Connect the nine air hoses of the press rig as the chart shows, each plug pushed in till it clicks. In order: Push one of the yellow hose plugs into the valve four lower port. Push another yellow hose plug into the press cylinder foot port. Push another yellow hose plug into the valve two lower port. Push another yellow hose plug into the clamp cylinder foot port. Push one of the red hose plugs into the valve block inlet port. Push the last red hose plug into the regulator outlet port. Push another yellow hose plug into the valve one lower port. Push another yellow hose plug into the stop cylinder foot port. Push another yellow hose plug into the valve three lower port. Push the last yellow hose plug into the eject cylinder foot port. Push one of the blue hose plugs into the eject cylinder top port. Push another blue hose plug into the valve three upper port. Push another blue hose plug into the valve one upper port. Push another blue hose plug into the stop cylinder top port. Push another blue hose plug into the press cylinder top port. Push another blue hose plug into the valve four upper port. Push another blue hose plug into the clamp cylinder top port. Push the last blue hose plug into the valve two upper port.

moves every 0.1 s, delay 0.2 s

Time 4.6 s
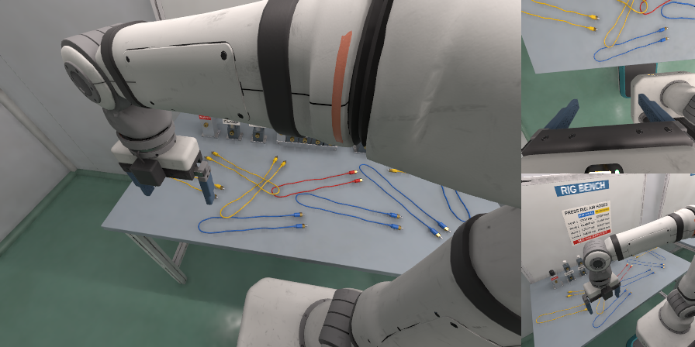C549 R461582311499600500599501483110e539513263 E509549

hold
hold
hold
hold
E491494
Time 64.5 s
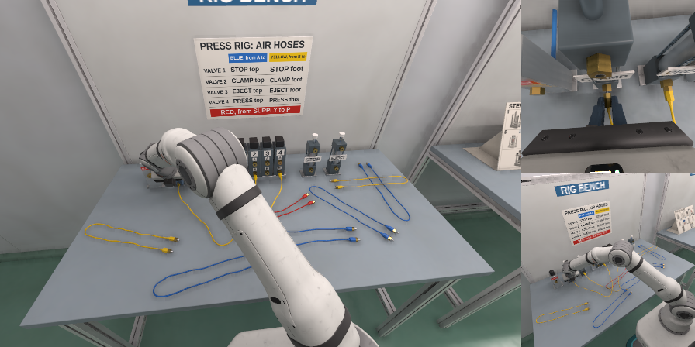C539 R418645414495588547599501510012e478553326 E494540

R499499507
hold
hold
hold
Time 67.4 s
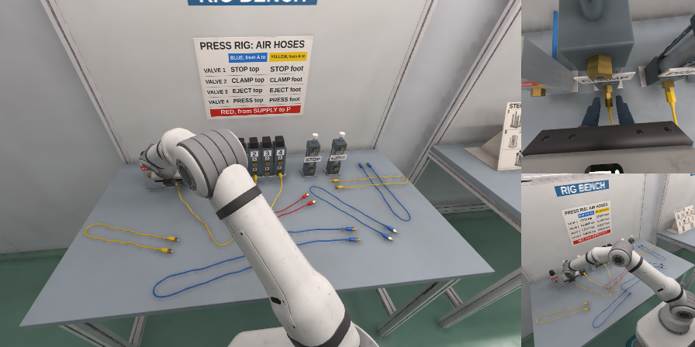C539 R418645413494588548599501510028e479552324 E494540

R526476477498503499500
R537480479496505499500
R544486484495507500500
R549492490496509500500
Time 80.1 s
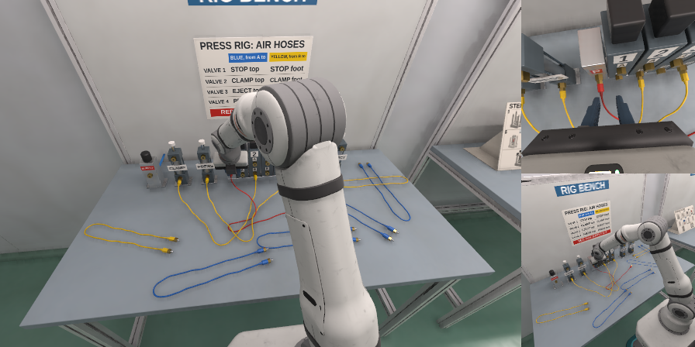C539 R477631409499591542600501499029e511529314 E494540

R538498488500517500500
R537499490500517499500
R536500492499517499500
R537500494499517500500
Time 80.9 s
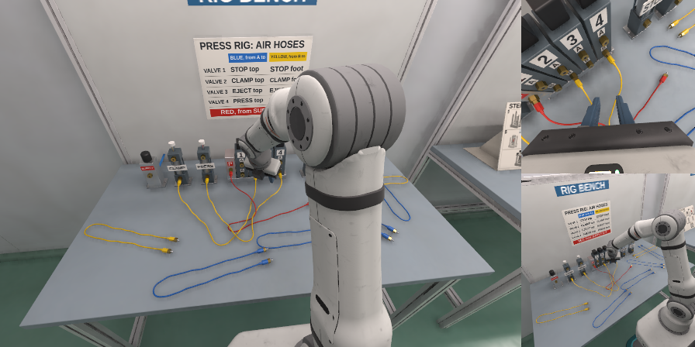C539 R510631401520591537587501450029e520524307 E494540

R536512490500517500500
R536516492500517499500
R537519492500517499500
R538520493500517500500
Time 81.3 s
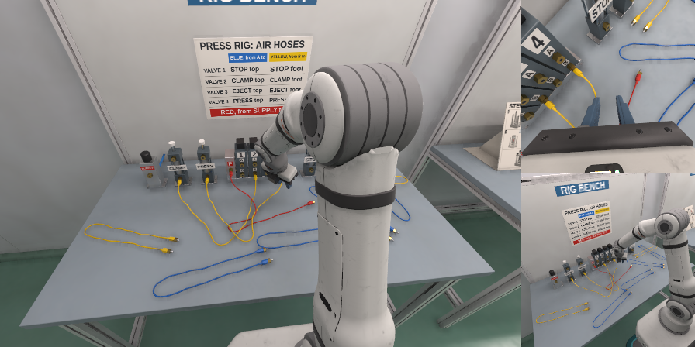C539 R526635397528591531572501430029e524524308 E494540

R537521493500516500500
R531519495500514500500
R524516497500511500500
R516511498500508500500
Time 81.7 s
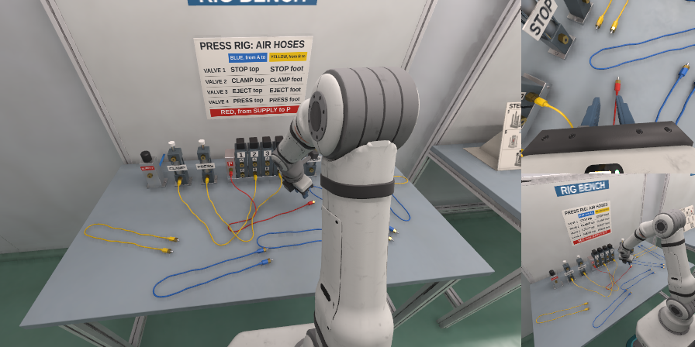C539 R541644394535591524553501416029e527527314 E494540

R510507499500505499500
R505503499
hold
hold
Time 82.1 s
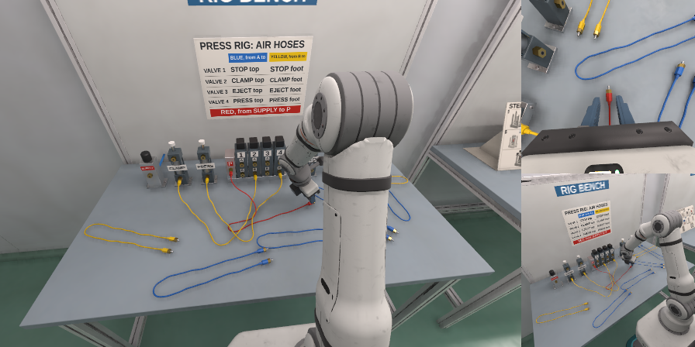C539 R546648393537591520546501411029e529528317 E494540

R500500500
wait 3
R501503501500501500500
R501506501
R502510502500502500500
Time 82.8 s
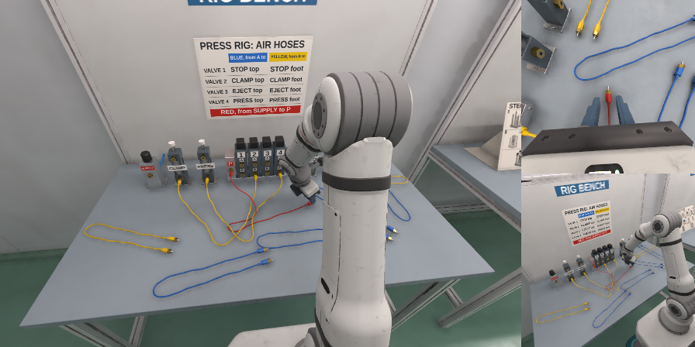C539 R546648394537591520546501411029e529528318 E494540

R503511502500502500500
R503511502500502500500
R502510501
R501508500500501500500
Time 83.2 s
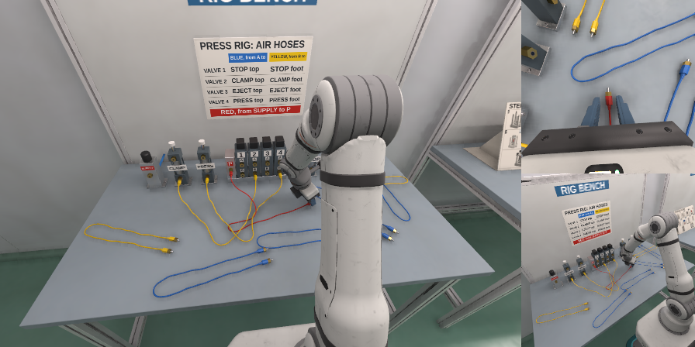C539 R547653394538591519543501410029e529531322 E494540

R500505500
hold
hold
R500500499500500500471
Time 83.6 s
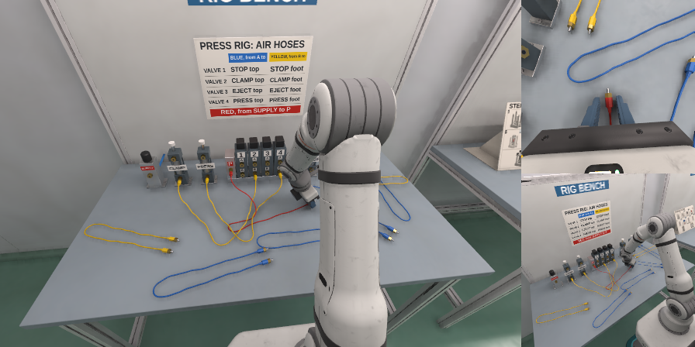C539 R547655394538591519542501409029e529532324 E494540

hold
R500500500
hold
hold
hold
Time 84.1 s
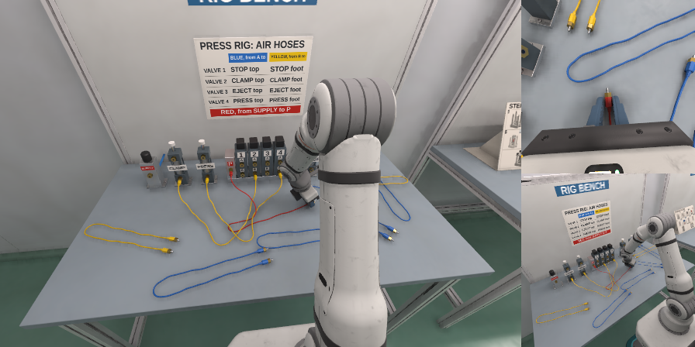C539 R547655394538591519542501409013e529532323 E494540

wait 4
R501492499
R501482499
R500470499500498500500
R498462501500497500500
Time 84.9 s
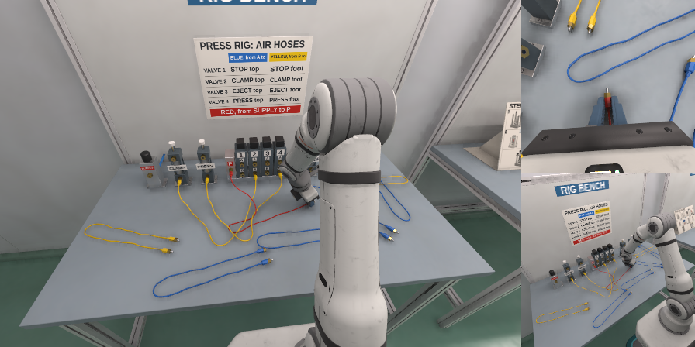C539 R547653394538591519542501409013e529530321 E494540

R496457501500495500500
R494457500500493500500
R490458499500491500500
R485460499500489500500
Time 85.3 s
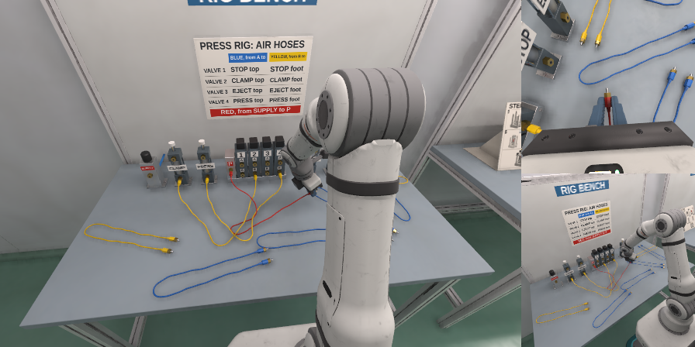C539 R546637394537591521548501412013e529524309 E494540

R481462498500486500500
R479464496499485500500
R474469495500484500500
R468477496500483500500
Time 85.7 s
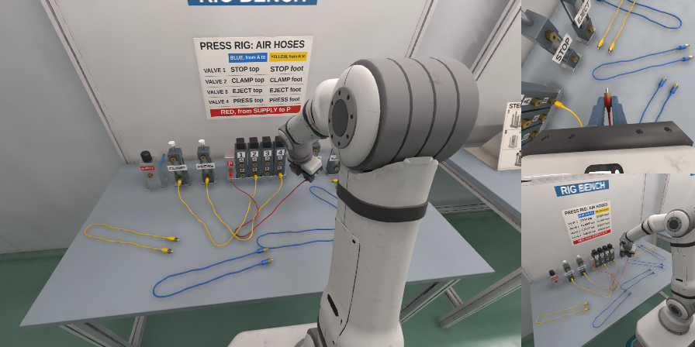C539 R539619394532591528563501423012e529520296 E494540

R463488496500482500500
R460496497500483501500
R458499498500484501500
R456500498500484500500
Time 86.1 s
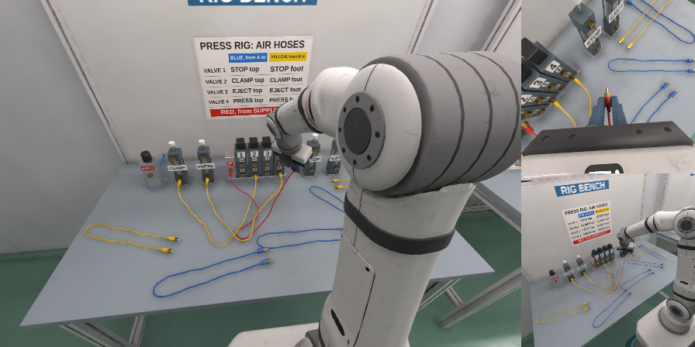C539 R525611392524590535581501441012e528518290 E494540

R454500498500485500500
R454499498499486501500
R454499498499487501500
R454500498500488500500
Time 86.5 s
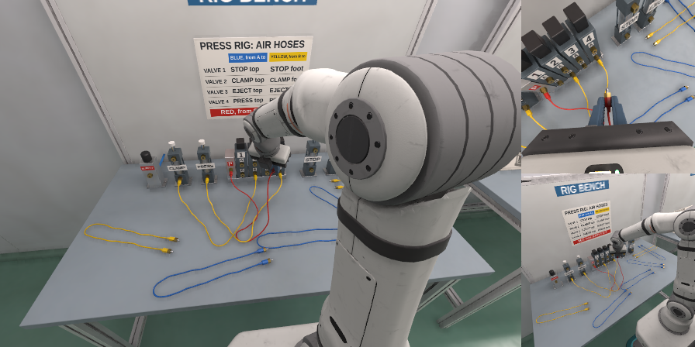C539 R506611391516590539592501461012e524518290 E494540

R455500498500488500500
R456499498500489501500
R456500499500490501500
R455502499500490501500
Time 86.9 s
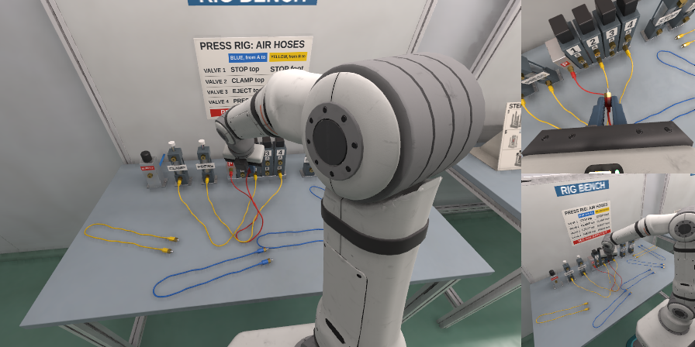C539 R486611390509591541598500479012e520519292 E494540

R454504500500490500500
R455506501500491500500
R456509502500492501500
R457512503500492501500
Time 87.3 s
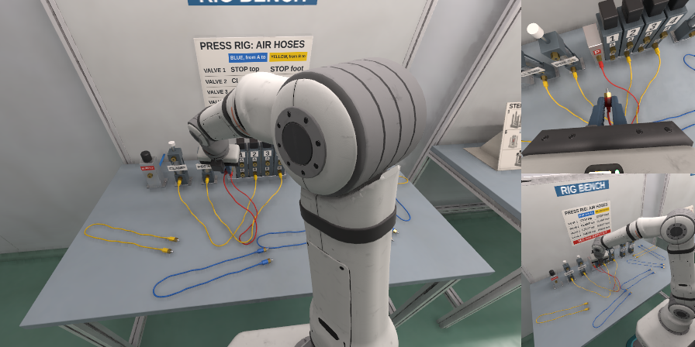C539 R467612390503591542600500493012e512522297 E494540

R459514504500493500500
R460516504500494500500
R467513503500495501500
R475509502501496501500
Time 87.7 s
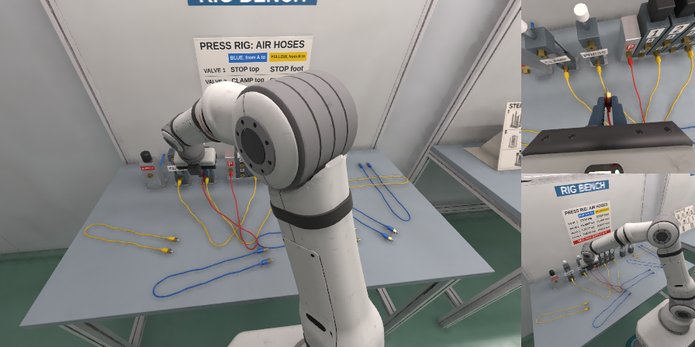C539 R448617392498591542600500504012e502527304 E494540

R483506501501497500500
R488504500500498500500
R494502500
hold
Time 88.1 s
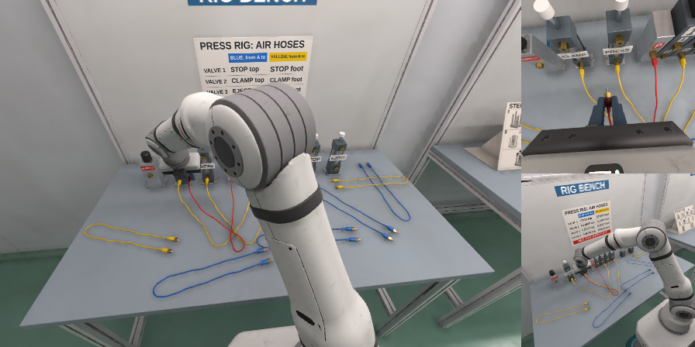C539 R438621393496591542600500509012e497530306 E494540

hold
hold
R493501499
R484503498
R474505499
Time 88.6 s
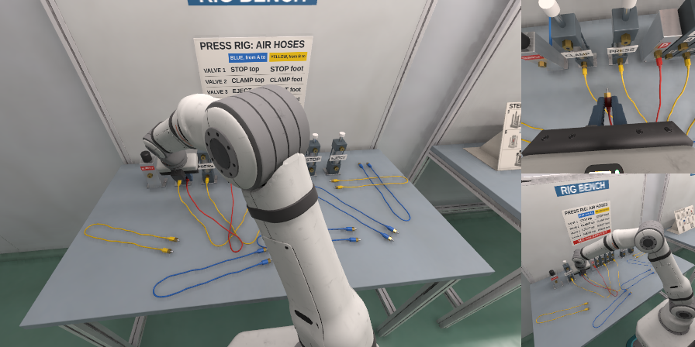C539 R437622393495591542600501510012e496530307 E494540

R467507501
R461510503
R460512504
R462511505501500501500
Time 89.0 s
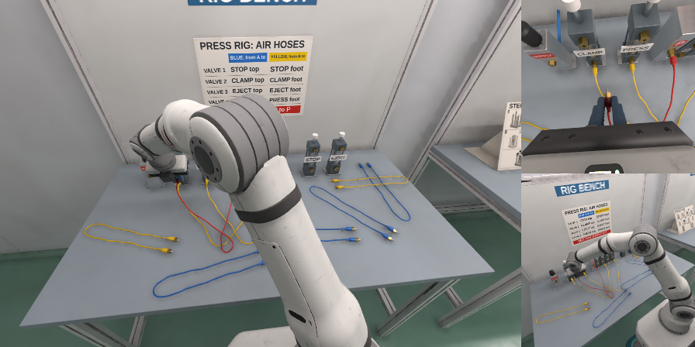C539 R425624393495591542600501510012e487536310 E494540

R464510507
R465512509
R466514510501500500500
R467515512
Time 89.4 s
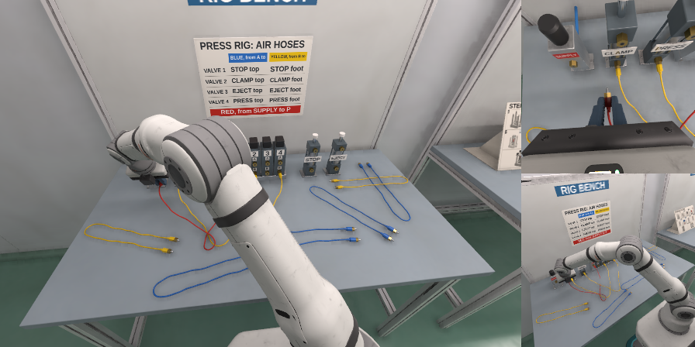C539 R408629396495590542600501509012e476547315 E494540

R470515515501499500500
R478515518
R485512517
R491507514501500501500
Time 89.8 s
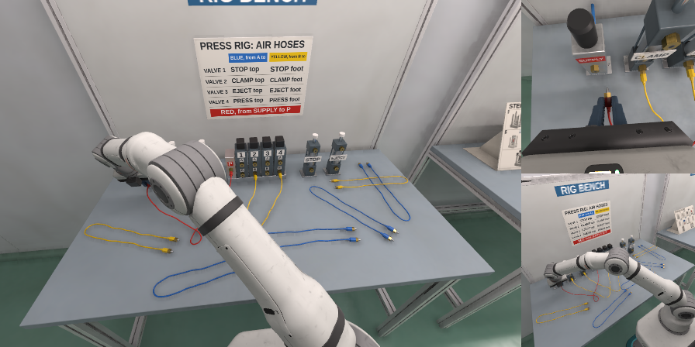C539 R395636401495590543599500510012e466561321 E494540

R495504510
R498501505
hold
hold
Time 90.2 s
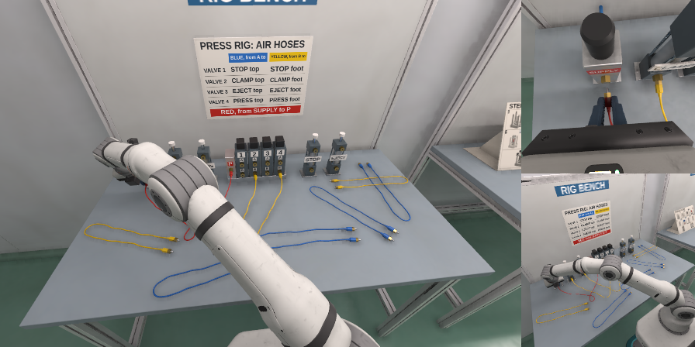C539 R391639407495590544599501510012e464567324 E494540

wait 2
R500499501
R500498503
R500499504
R500499504
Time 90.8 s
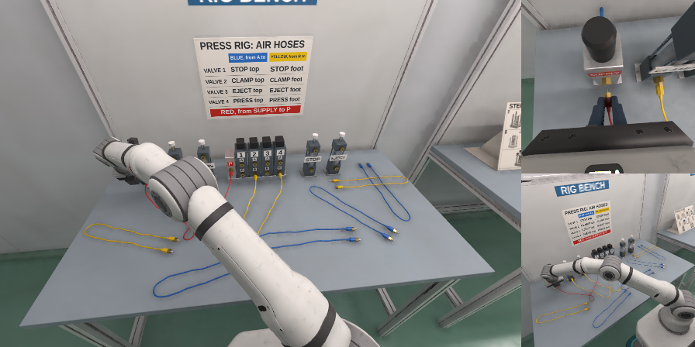C539 R391639408495590544599501510012e464567324 E494540

R500499503
R500499504
R500499505
R500500506
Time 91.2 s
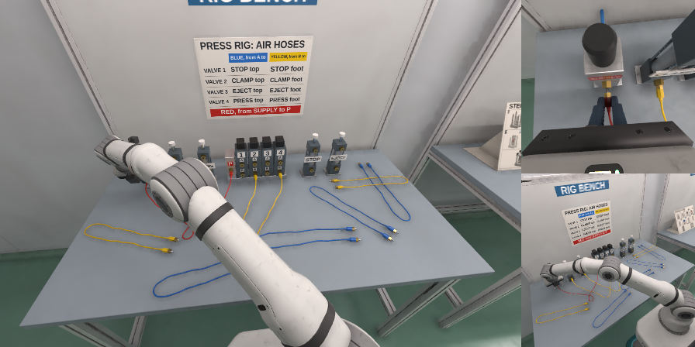C539 R391638409494590543599501510012e464569326 E494540

hold
hold
hold
R500500506
R500500508
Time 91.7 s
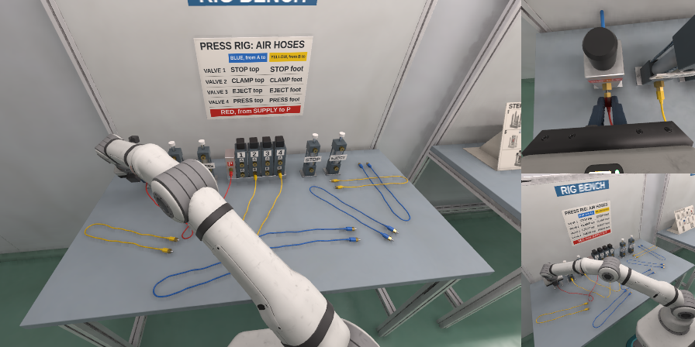C539 R391638410495590543599501510012e463570326 E494540

R500500509
R500500508
R500500507
R500500508
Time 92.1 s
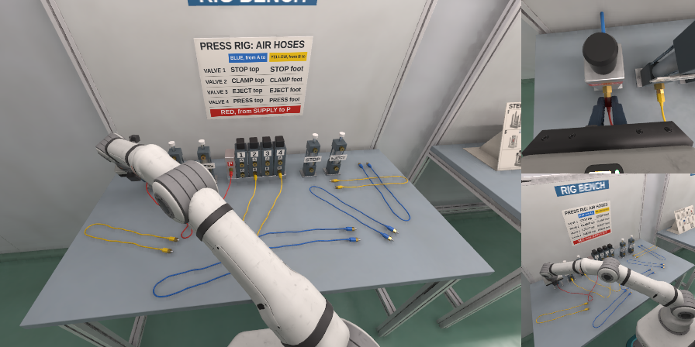C539 R390638411495590542599501510012e463572327 E494540

hold
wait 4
R500500505
R501501502
R501501500
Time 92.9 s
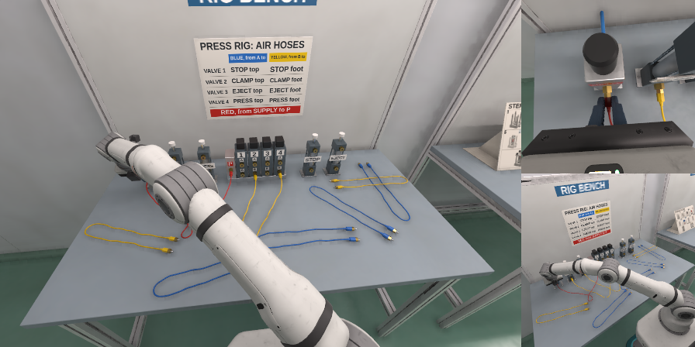C539 R390638411495591542599501510012e463572328 E494540

R501501499
R501501498
R501501497
hold
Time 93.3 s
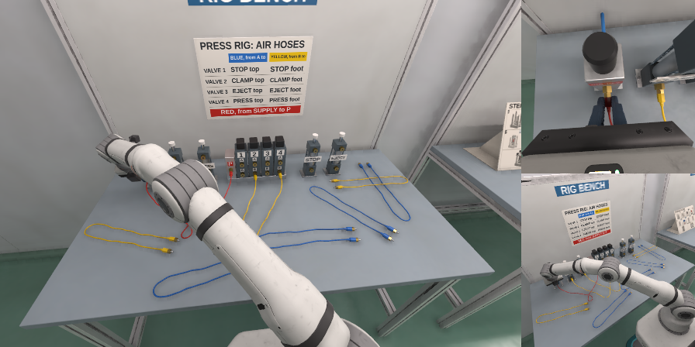C539 R391639411494590544599501510012e464570326 E494540

hold
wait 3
R501500498
R501500499499500499516
hold
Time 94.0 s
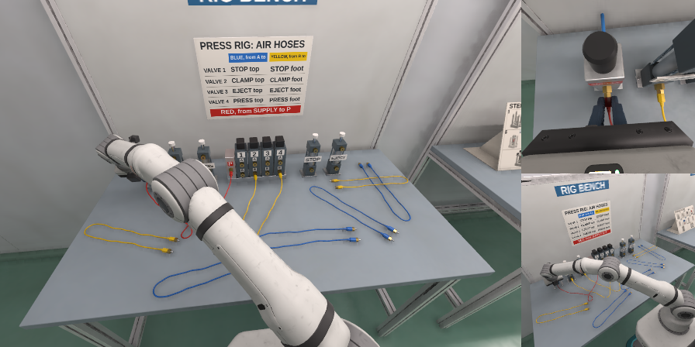C539 R391639411494589544599501510012e464570326 E494540

hold
hold
hold
hold
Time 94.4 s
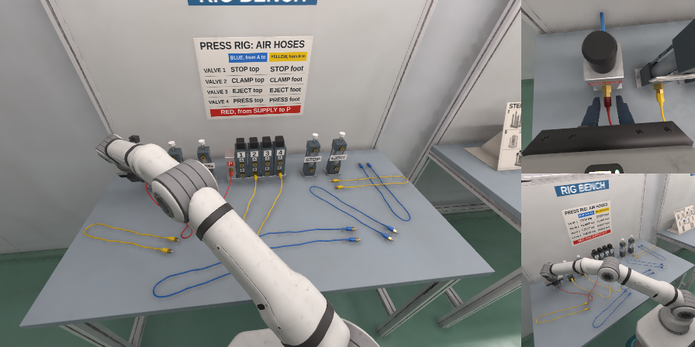C539 R391639411495590544599501510028e463570326 E494540

R500492496
R501484490500501500500
R504482479500505501500
R508487471500509500500
R511491472500513500500
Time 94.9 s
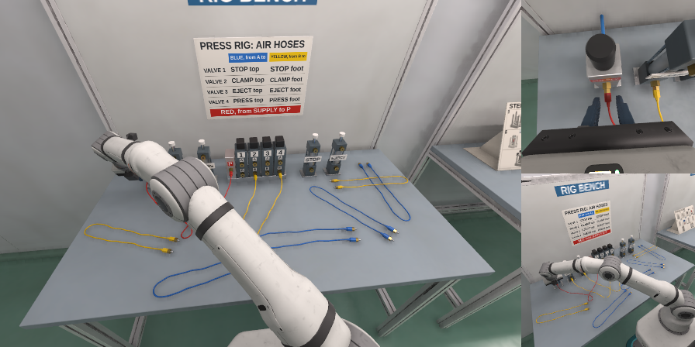C539 R391634406496590544600501507028e465565323 E494540

R512496478499516500500
R513499483499518500500
R514500485499518500500
R514499485499518500500
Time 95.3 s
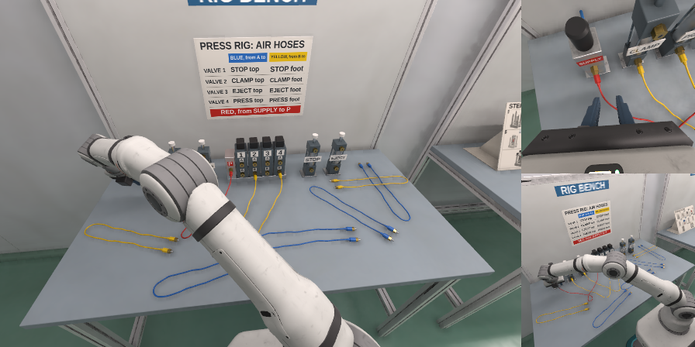C539 R396631396505590543599502485028e466558317 E494540

R514499486499518500500
R513499487499518500500
R513499487499518499500
R513501487500518499500
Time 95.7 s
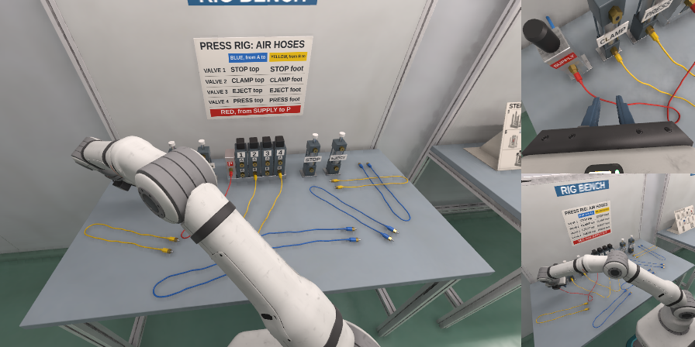C539 R402631389516591539591502459028e466556315 E494540

R513502486500518500500
R512501484500518500500
R511500483500518500500
R511502482499518500500
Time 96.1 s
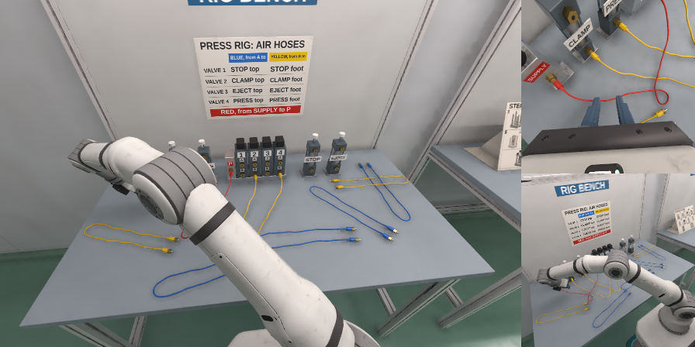C539 R408631383526591533576502436028e466555314 E494540

R512503482499518500500
R511504482500518500500
R510506481500518500500
R511509481500518500500
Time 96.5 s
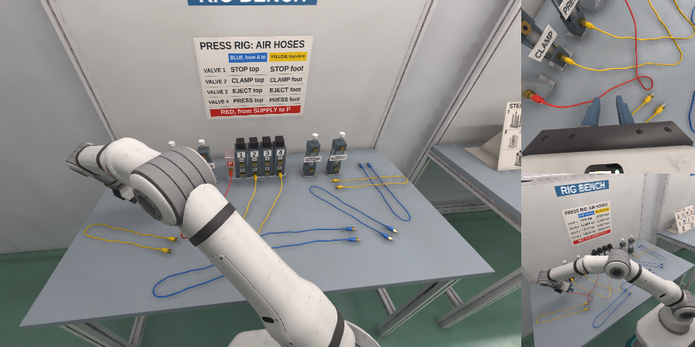C539 R412633375534591525556502417028e466554312 E494540

R512510483500517500500
R512511483499517500500
R512512483499518500500
R512514483500518500500
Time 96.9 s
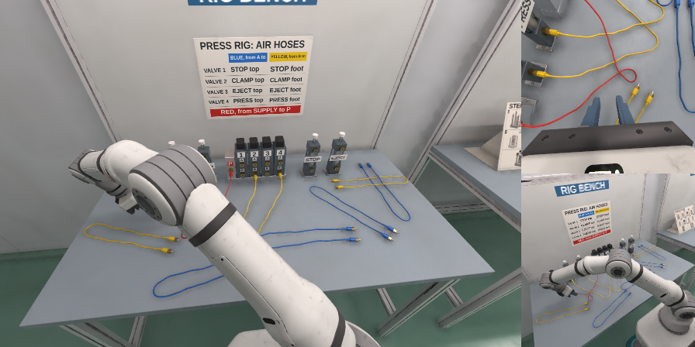C539 R417637367539591515533501406028e467553312 E494540

R511515483500518500500
R510515484500518500500
R510515485500517500500
R508513487499515500500
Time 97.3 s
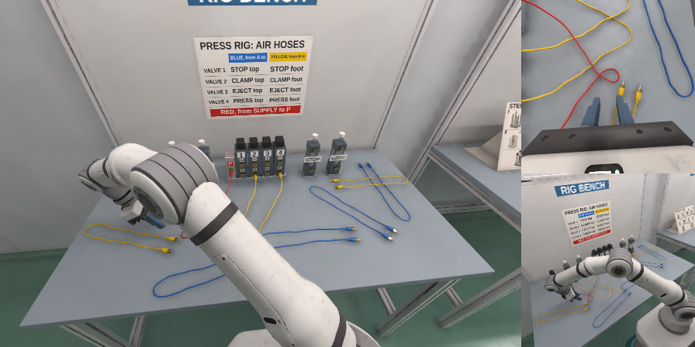C539 R422644360542591504506502400028e468552312 E494540

R506510490499512500500
R503507494500508500500
R502505496500505500500
hold
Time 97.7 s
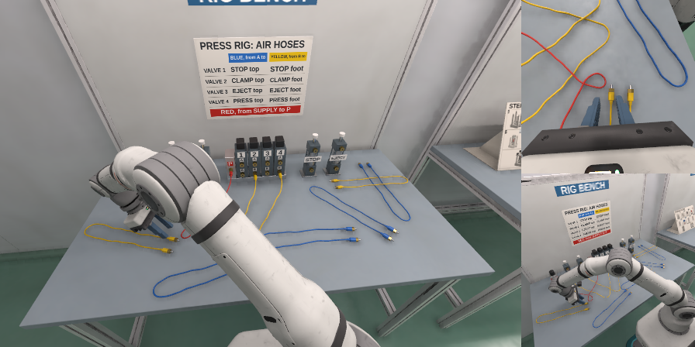C539 R424648355542591496488501401028e468552313 E494540

R501501499500501500500
hold
hold
hold
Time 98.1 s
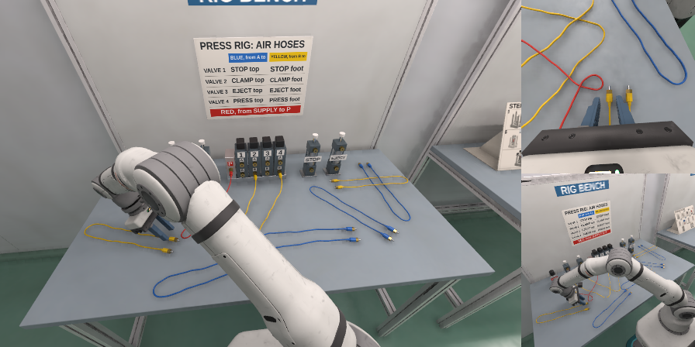C539 R425649355542591495485501401028e468552313 E494540

R500502500
R501505501500501500500
R503510500500503500500
R504512500500503500500
R504511499500503500500
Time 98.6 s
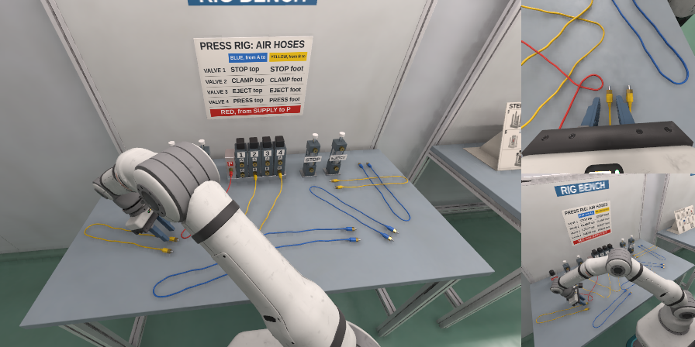C539 R425651355542591494483501401028e468553314 E494540

R503509499
R502506500500501500500
R501504500500501500500
hold
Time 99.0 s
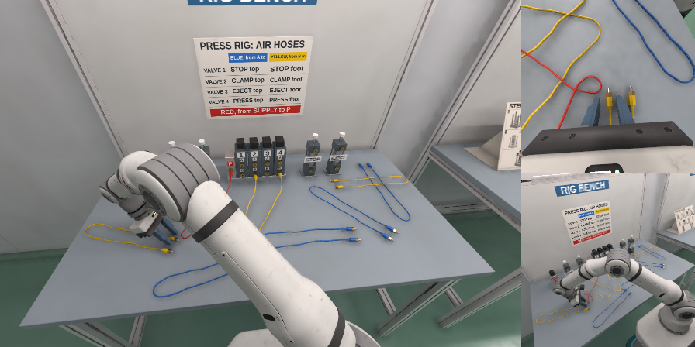C539 R426655355541591493480501402028e468554314 E494540

hold
R500501500500500500472
hold
hold
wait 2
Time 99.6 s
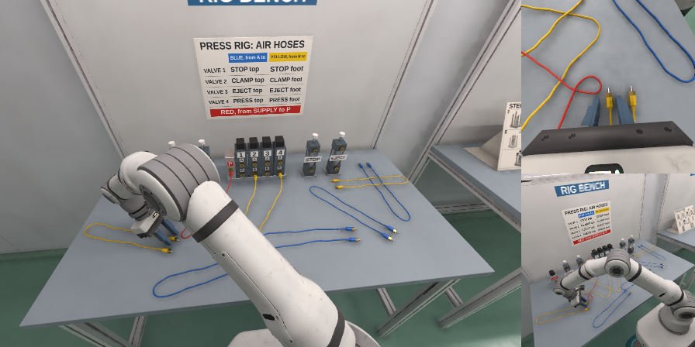C539 R426656355541591492480501402024e467554315 E494540

hold
hold
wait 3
R501492499500499500500
R502482499500497500500
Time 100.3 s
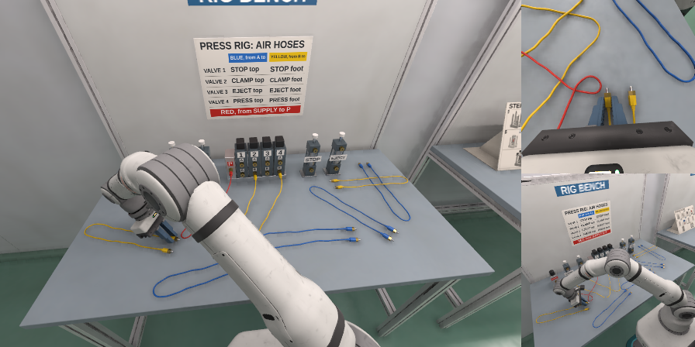C539 R426656355541591492480501402013e467554315 E494540

R505470502500494500500
R509464505500490500500
R515467508500486500500
R519474511500483499500
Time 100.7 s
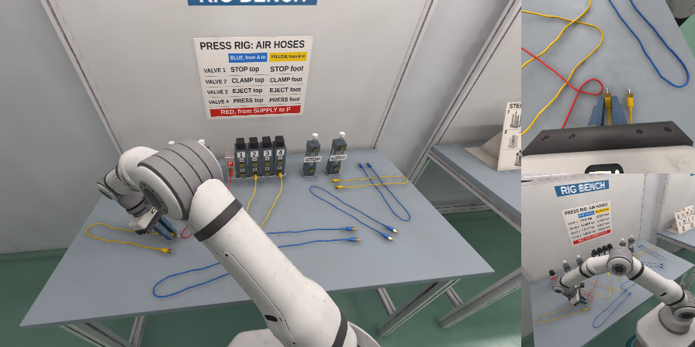C539 R428646355541591495486501401013e472548312 E494540

R521481515500482499500
R522485516500482500500
R523487516500482500500
R523488516500482500500
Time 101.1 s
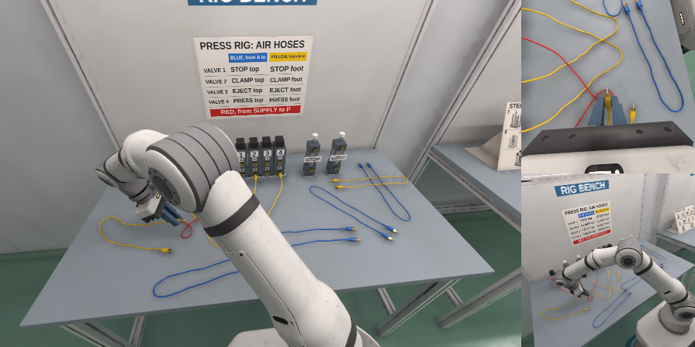C539 R436636361542591506511501401013e480540309 E494540

R523490517500482500500
R524491516500482500500
R524493516501482500500
R522495516501482500500
